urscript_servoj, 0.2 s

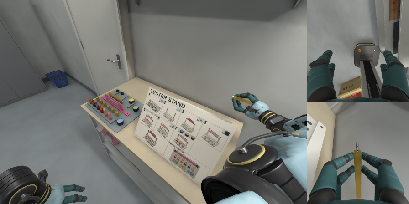R joints 29 127 -104 103 94 66 44, 265 -692 231, 94 -34 -7, -9 -44 89, 9, tips 19 -13 130, 19 12 130, -19 12 130, -19 -13 130. L joints 49 47 -67 120 -117 96 -24, 383 149 62, 0 0 -100, 0 -100 0, 112, tips 19 66 131, 19 -66 131, -19 -66 131, -19 66 131. Torso joints 753. Base. Head -36 39. Camera 121 -52 614, 63 -45 -63, -59 -81 0
servoj([0.5093, 2.2098, -1.8159, 1.7976, 1.6381, 1.1475, 0.7696]) # right
rq_move(235) # right
set_thumb([0.019, -0.013, 0.130]) # right
set_index([0.019, 0.012, 0.130]) # right
set_middle([-0.019, 0.012, 0.130]) # right
set_ring([-0.019, -0.013, 0.130]) # right
servoj([0.8602, 0.8140, -1.1652, 2.0865, -2.0469, 1.6726, -0.4223]) # left
rq_move(0) # left
set_thumb([0.019, 0.066, 0.131]) # left
set_index([0.019, -0.066, 0.131]) # left
set_middle([-0.019, -0.066, 0.131]) # left
set_ring([-0.019, 0.066, 0.131]) # left
set_torso([0.753])
set_base([0.000, 0.000, 0.0000])
set_head([-0.6259, 0.6862])

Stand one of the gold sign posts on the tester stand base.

servoj([0.4965, 2.1719, -1.8534, 1.6966, 1.5151, 1.2394, 1.0687]) # right
rq_move(255) # right
set_thumb([0.019, 0.014, 0.115]) # right
set_index([0.019, -0.030, 0.095]) # right
set_middle([-0.019, -0.029, 0.097]) # right
set_ring([-0.019, 0.029, 0.096]) # right
set_base([0.000, 0.000, -0.0001])
